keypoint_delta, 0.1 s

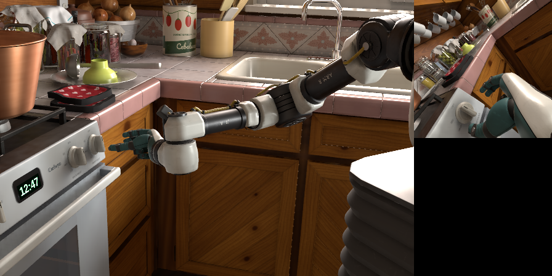R -204 422 1206, -94 20 27, 28 0 96, 64, tips 15 7 125, 23 86 126, 6 86 126, -10 40 66, -22 39 60. Camera 1303, 1 32 95, 100 -3 0

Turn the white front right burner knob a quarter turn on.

R476505507504500518494500481t500508500i500489500m500488500r500500500l500500500
